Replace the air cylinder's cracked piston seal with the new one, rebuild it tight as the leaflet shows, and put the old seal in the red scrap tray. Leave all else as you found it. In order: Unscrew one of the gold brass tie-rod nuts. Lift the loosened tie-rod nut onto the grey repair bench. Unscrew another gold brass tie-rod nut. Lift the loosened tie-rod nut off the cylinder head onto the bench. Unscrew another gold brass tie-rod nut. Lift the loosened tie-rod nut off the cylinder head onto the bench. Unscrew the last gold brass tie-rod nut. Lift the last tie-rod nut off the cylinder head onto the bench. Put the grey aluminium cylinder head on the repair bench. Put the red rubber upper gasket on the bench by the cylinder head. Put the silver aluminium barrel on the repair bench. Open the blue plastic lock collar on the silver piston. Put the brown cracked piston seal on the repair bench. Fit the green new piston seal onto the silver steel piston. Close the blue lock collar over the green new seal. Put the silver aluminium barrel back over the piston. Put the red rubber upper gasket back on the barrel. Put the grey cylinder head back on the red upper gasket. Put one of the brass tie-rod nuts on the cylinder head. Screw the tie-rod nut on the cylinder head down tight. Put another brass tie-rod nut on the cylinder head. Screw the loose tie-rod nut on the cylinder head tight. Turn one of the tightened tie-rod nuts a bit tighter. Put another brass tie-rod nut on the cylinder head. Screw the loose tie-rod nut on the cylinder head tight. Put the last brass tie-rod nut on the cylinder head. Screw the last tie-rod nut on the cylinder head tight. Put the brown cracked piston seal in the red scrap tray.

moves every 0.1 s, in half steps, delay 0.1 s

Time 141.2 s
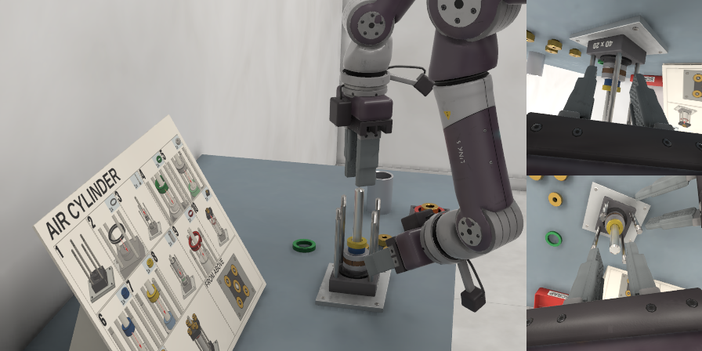C520 R534611552499600501530501405030e584504553 L543638539456558569416501446042e561537505

hold
R501512499 L494500511
R501528499 L484500523500502500500
R503536500497502500500 L476500533
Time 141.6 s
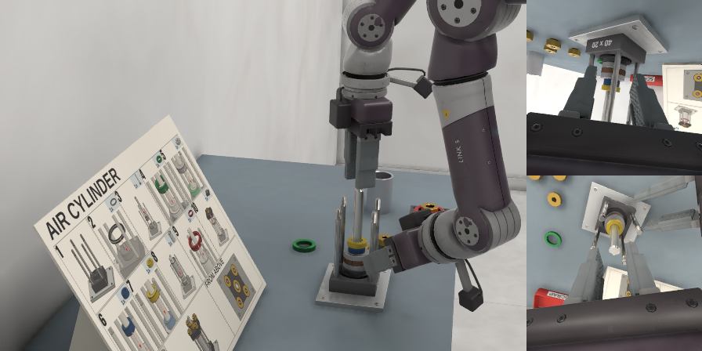C520 R534613552499600501530501405030e583504552 L542638540456558569416500446042e561537505

R503532500 L475498537
R503518500 L476498542
L477498540
L482498533
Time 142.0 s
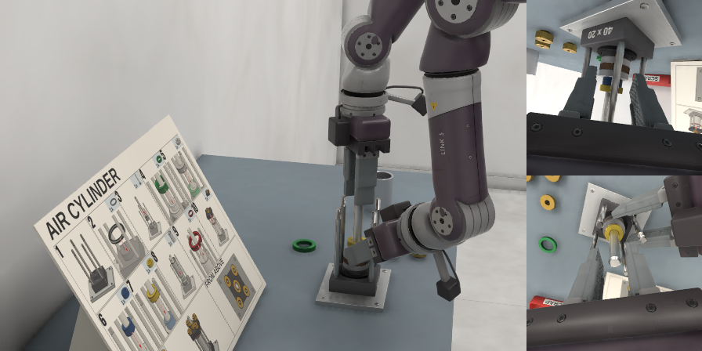C520 R534618552499600499529499404030e581509553 L537639549457558569415501447042e561537508

L486496524
R501500499 L492498512
L497498506
hold
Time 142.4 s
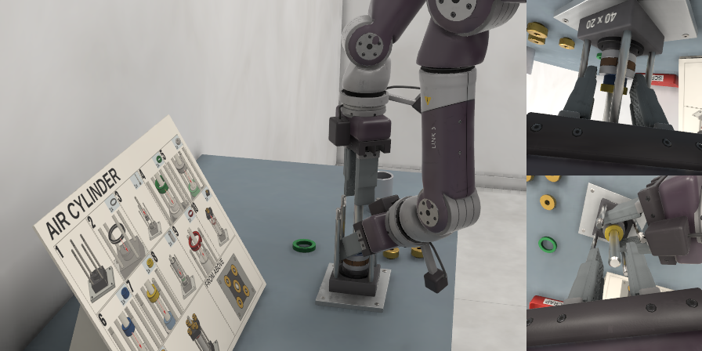C520 R534618552499600499529500404030e581509553 L534639553457558569415501447042e562537511

hold
R504498499500500500470 L503498500500500500460
L503498500500500500460
L503498500500500500462
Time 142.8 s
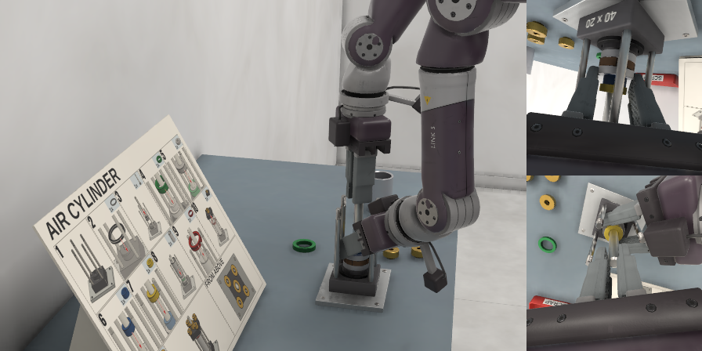C520 R534618552499600499529500404013e581509553 L534639553457558569415501447037e562537511

hold
L503494500
L503490500
R503498500 L503484500
L503480500
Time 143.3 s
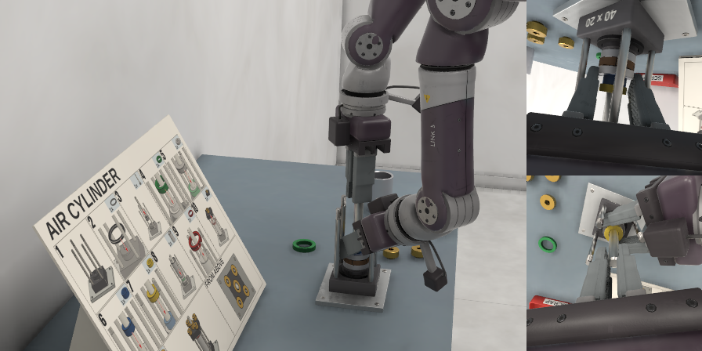C520 R534618552499600499529500404013e581509553 L534638553457559569415501447037e562536511

L503478500
L503478500
L501486499
hold
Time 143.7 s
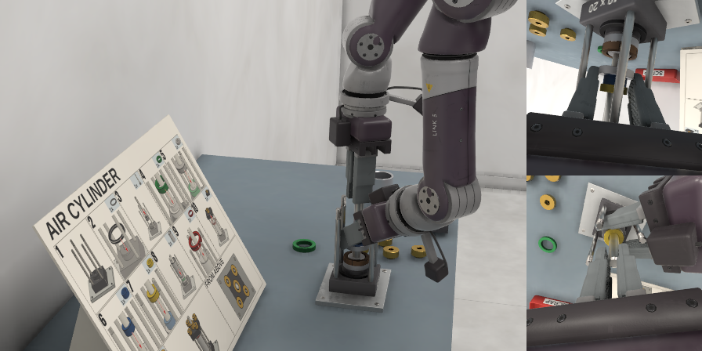C520 R534618552499600499529500404013e581509553 L534634553457558569415501447037e562533510

L501496501
hold
hold
hold
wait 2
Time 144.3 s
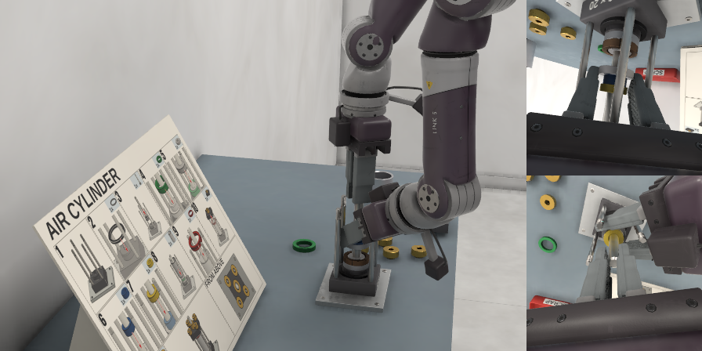C520 R534618552499600499529500404013e581509553 L534634553457558569415501447037e562532510

hold
R504496499500500500517
hold
hold
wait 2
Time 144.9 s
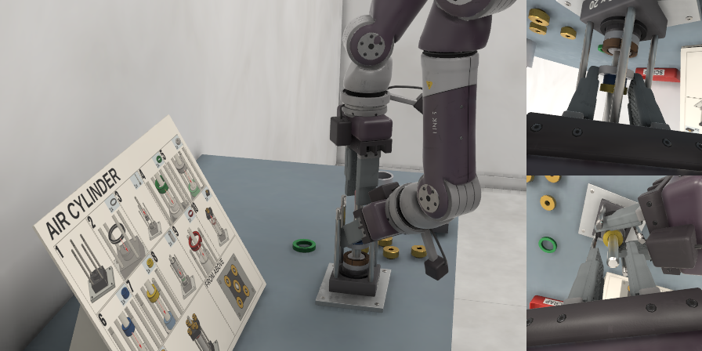C520 R535618551499600499529500404030e581508553 L534634553457558569415501447037e562532510

hold
R503490500
R503472500
R501458499
R501456499
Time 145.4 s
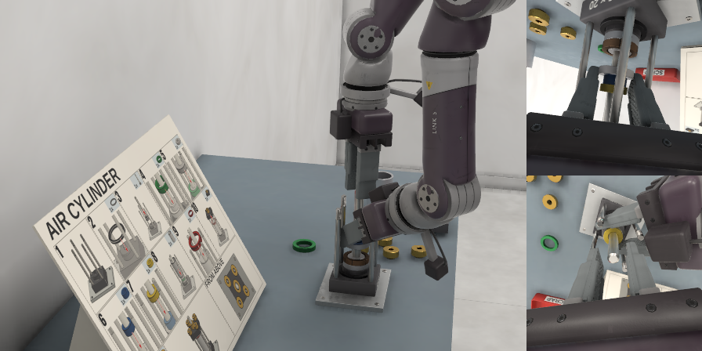C520 R534615552499600499529500404030e582507553 L534634553457558569415501447037e562532510

R504468516500506508512
R504488545499520525500
R507504570500530538500
R508508580500534544500
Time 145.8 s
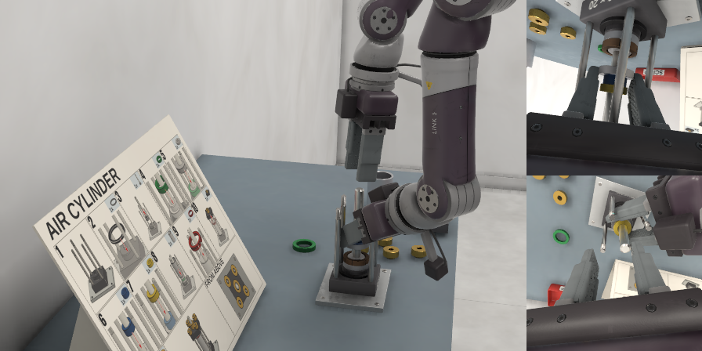C520 R535610557487599500520502402042e586500555 L534634553457558569415501447037e562532510

R508508580501534545500 L501484501
R508506580503536547500 L501462501
R510506581501536548500 L501444501
R511504585501534548500 L500438500
